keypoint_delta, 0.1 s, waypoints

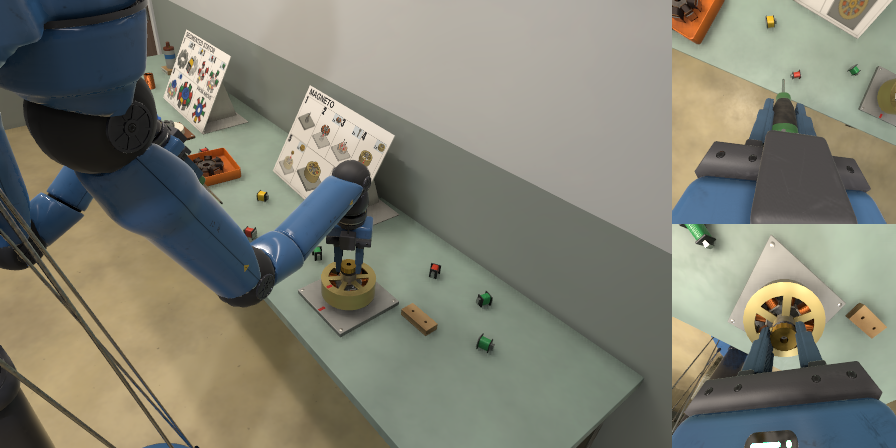R 33 732 852, 0 100 0, 99 0 -13, 33. L -337 595 1026, 34 85 40, 76 0 -65, 30. Base. Camera 836, 0 59 81, 100 -1 0

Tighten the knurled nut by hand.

R500499499497501511504501488 L500500499478500519523500481 B500500500
